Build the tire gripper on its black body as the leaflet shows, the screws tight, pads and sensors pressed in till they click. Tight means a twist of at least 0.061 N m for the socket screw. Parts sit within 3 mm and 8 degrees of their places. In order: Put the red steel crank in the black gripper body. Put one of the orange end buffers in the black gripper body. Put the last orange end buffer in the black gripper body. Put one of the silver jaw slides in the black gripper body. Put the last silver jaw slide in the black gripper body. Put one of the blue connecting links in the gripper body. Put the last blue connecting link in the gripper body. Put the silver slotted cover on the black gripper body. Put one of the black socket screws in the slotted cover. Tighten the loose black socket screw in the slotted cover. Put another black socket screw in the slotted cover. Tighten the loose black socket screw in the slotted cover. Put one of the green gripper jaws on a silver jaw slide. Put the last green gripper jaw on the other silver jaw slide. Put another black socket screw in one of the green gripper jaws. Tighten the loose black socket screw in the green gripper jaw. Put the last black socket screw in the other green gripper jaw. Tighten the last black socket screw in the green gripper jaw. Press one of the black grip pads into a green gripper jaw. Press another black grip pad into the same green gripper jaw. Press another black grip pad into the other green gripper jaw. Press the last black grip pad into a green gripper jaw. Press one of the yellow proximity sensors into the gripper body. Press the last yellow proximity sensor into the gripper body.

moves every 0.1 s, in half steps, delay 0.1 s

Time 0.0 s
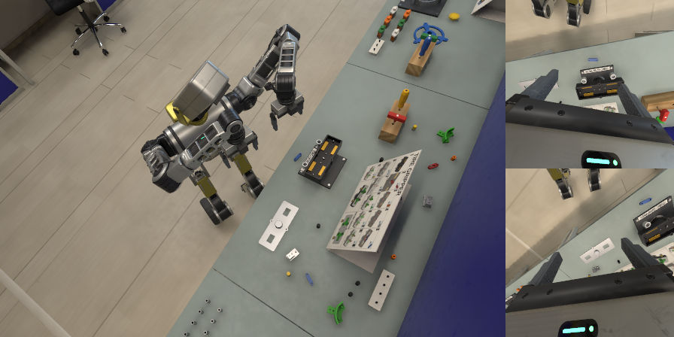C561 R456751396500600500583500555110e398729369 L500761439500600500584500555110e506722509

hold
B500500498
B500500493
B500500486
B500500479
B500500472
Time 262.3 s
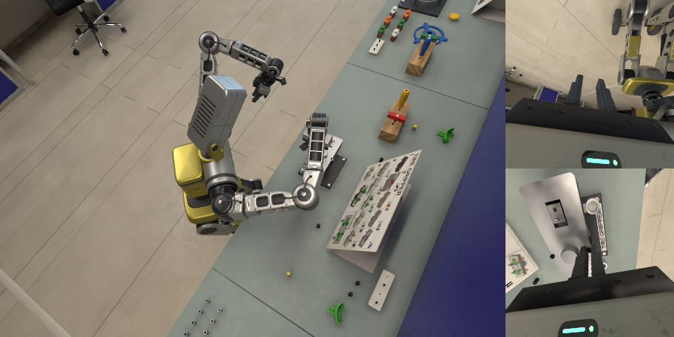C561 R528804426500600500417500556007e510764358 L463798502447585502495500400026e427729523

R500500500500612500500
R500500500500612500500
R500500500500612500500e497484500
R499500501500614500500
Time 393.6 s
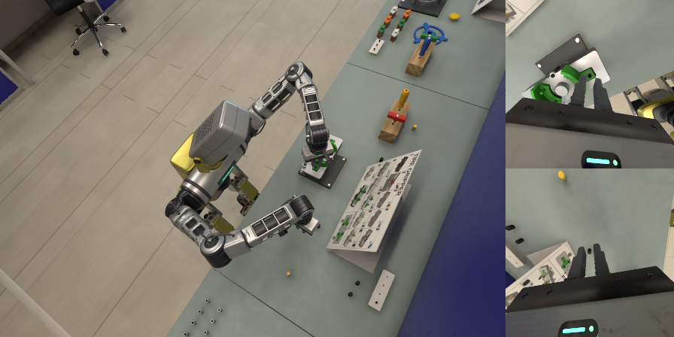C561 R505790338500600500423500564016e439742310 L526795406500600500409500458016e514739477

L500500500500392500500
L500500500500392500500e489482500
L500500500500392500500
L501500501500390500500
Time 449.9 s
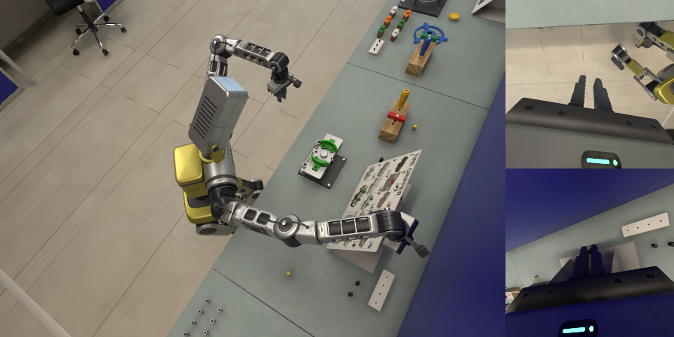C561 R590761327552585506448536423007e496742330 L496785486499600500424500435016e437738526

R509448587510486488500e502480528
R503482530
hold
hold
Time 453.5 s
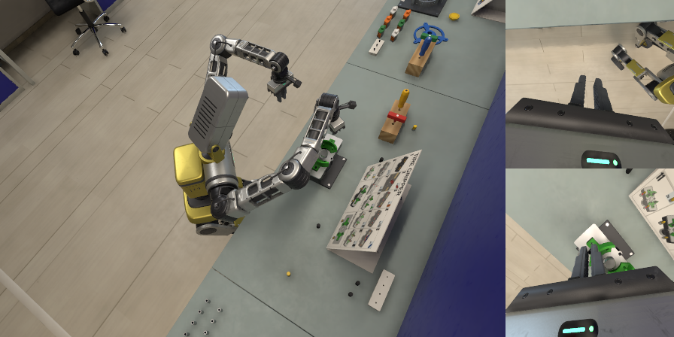C561 R547789438519598509545500411007e503745369 L496785486499600500424500435016e437738526

R500530500
R499514501
hold
hold
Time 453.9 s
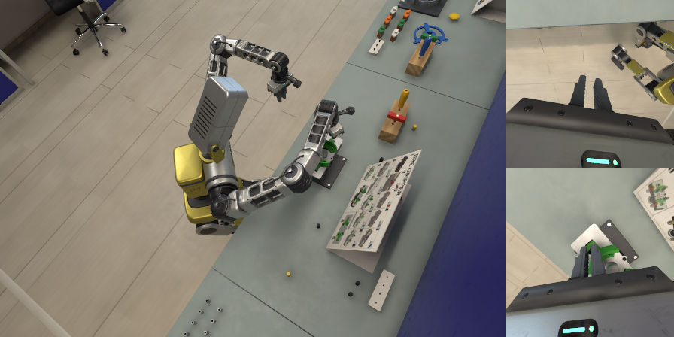C561 R547794438518598509545500411007e504747369 L496785486499600500424500435016e437738526

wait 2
R501504499501500499500
R503510497
R503516497503500500500
R500518500
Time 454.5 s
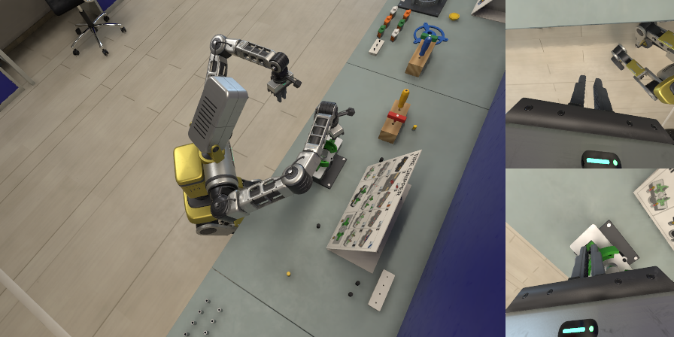C561 R547796437519598510545501411007e504748367 L496785486499600500424500435016e437738526

R500516500
R500512500
R500508500
hold
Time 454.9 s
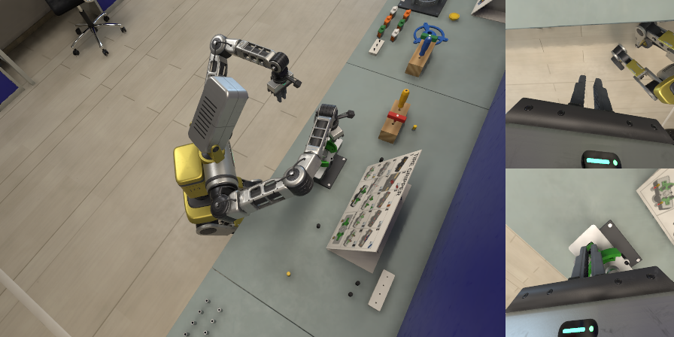C561 R547799437519598511545501411007e505749367 L496785486499600500424500435016e437738526

hold
hold
R500506500
R500514500
hold
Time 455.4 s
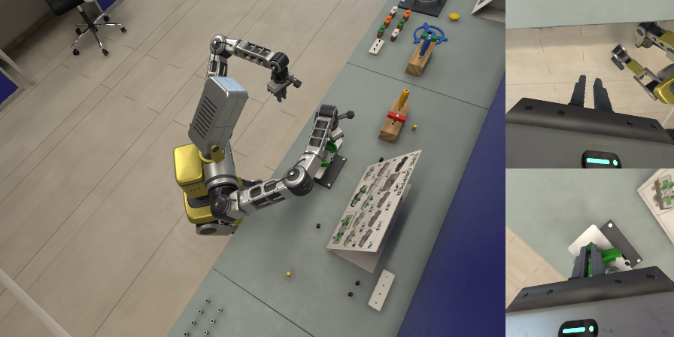C561 R547800437519598511545501411007e505749367 L496785486499600500424500435016e437738526

hold
hold
R500502500
R500504500
hold
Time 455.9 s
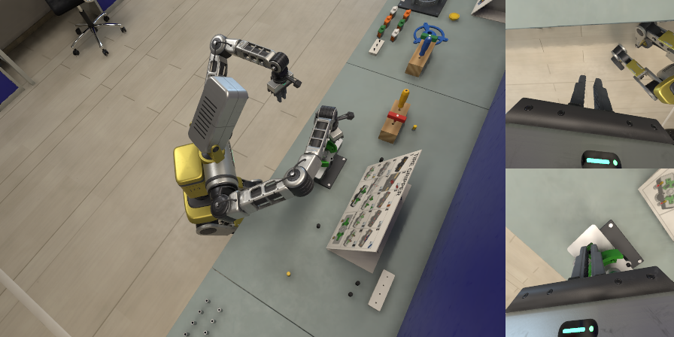C561 R547801437519598511545501411007e505750367 L496785486499600500424500435016e437738526

R500502500
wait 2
R500502500500500500514
R500502500500500500509
hold
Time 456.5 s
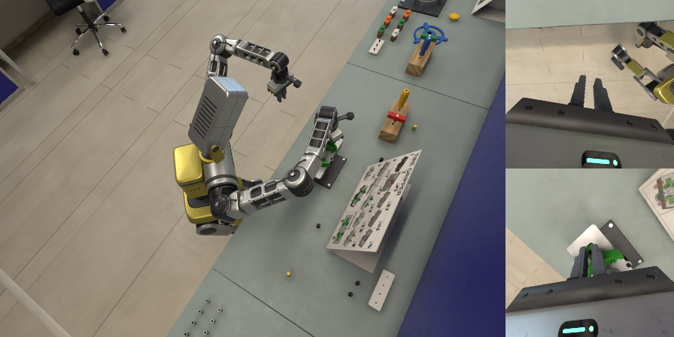C561 R547801437519598511545501411017e505750366 L496785486499600500424500435016e437738526

hold
R500484500
R500458500
R500452500497500506500
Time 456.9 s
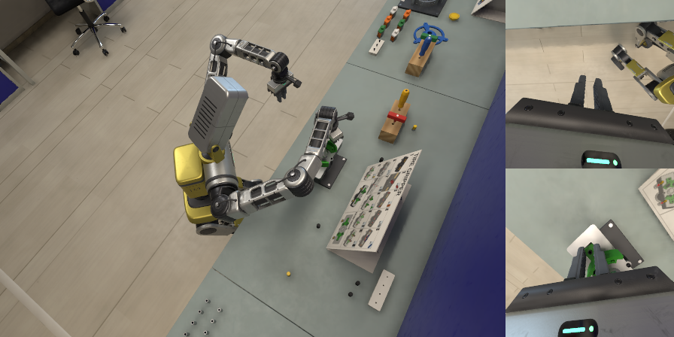C561 R547799437519598511545501411016e504748367 L496785486499600500424500435016e437738526

R497476500489500515500
R496496498486500523500
R494502497486500526500
R496500498488474519500
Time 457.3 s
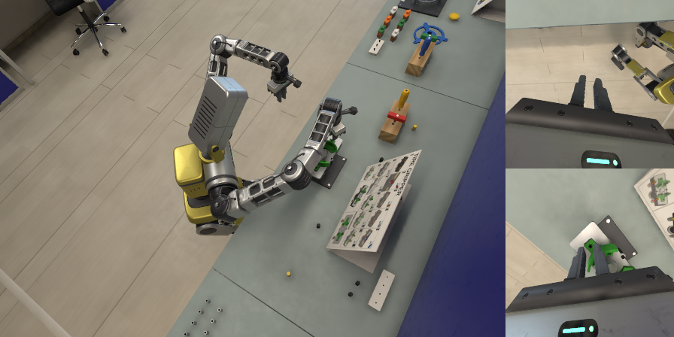C561 R547794437506600504544501410016e503750377 L496785486499600500424500435016e437738526

R497500500494430508500
R499502499499398501500
R500502497499388499500
R500500500499386499500
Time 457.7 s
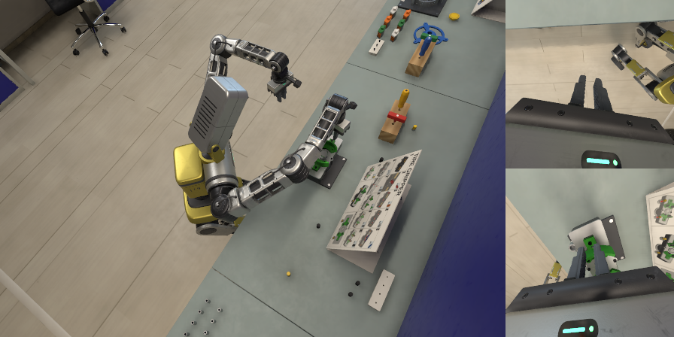C561 R546794436500600500584500446016e503752380 L496785486499600500424500435016e437738526

R501500501500386500500
R501500501500386500500
R500500500500386500500
R500500500500386500500
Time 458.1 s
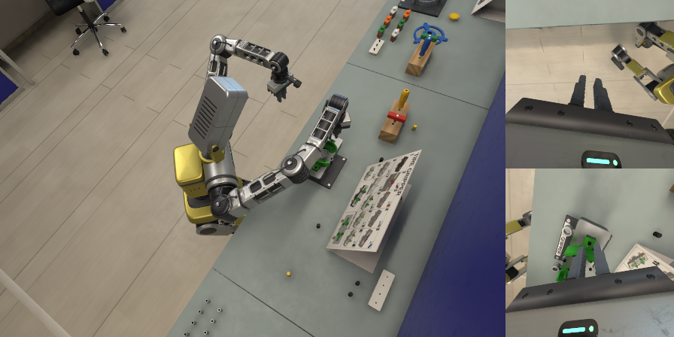C561 R546794437500600500596500527016e503754380 L496785486499600500424500435016e437738526

R500500500500388500500
R500500500500388500500
R500500500500386500500
R500500500500386500500
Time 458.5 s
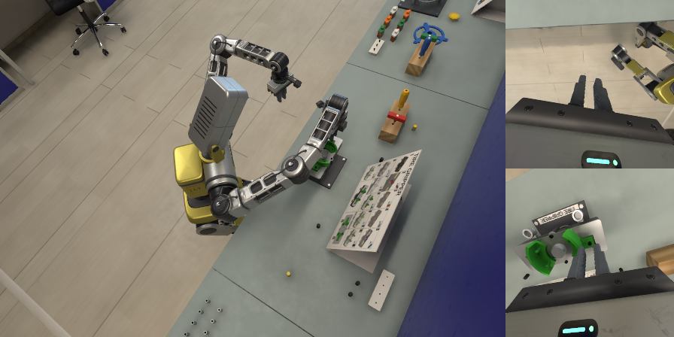C561 R546794437500600500545500589016e504755380 L496785486499600500424500435016e437738526

R500500500500386500500
R500500500500386500500
R500500500500388500500
R500500500500412500500
